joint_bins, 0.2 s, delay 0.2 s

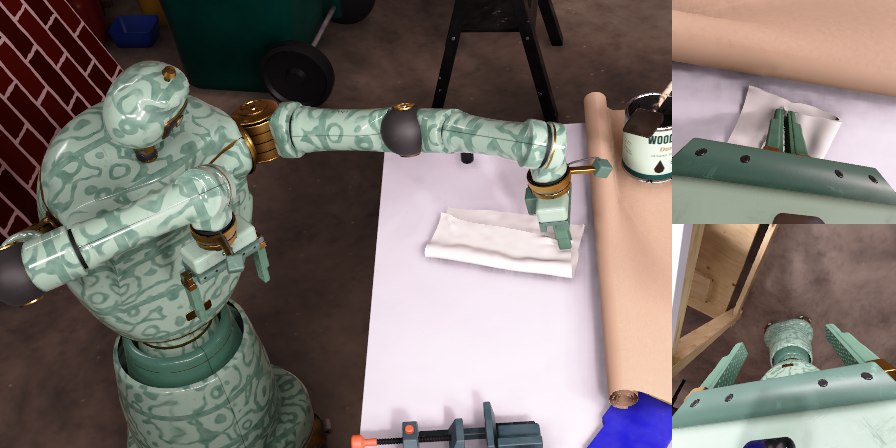R joints 145 20 -95 94 -93 117 -145, 472 -53 1056, 0 0 -100, 0 -100 0, 110. L joints 118 32 -76 29 112 -123 -103, 702 461 970, 13 14 -98, 64 -77 -3, 4. Torso joints 162. Camera 1564 -522 2188, -64 40 -66, 62 77 -13

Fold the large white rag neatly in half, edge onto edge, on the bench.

128 128 128 128 128 128 128 255 128 127 128 127 128 128 127 10 128
